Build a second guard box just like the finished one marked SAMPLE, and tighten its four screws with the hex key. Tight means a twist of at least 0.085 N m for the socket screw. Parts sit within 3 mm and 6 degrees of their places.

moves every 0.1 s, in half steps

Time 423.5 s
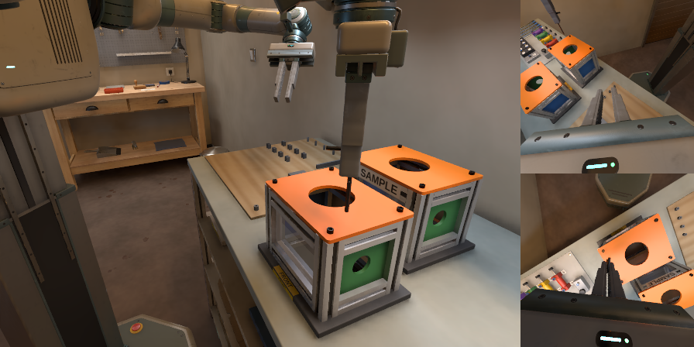C524 R526541335500600500517500599004e462483280 L510537449478571433405500531020e455479542

R527494512501368497500
R526496510501368497500
R527496512499368498500
R527496512500372500500
R527496512500374500500
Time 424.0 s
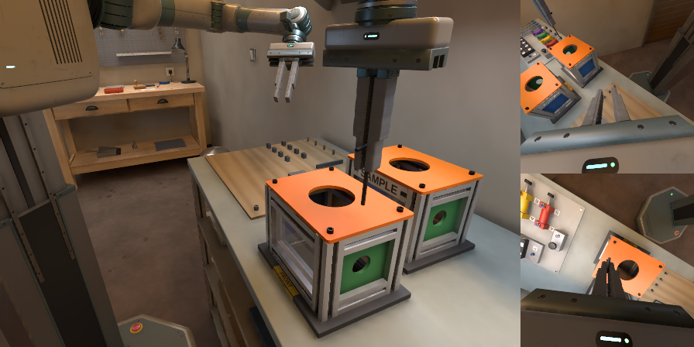C524 R533541338501600500426500567004e465480286 L510537449478571433405500531020e455479542

R527498512500374500500
R526500508499374498500
R526500508499374498500
R526500508499374498500
R525500511499374498500
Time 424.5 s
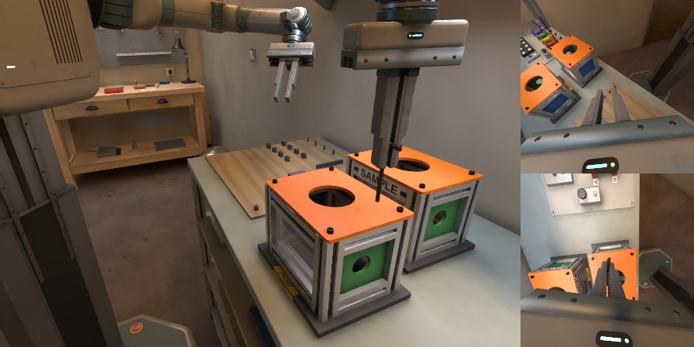C524 R540541341500600500403500477004e468478293 L510537449478571433405500531020e455479542

R525502513499374498500
R525504511499376498500
R525504511499376498500
R525504511499376498500
R525506513499378498500
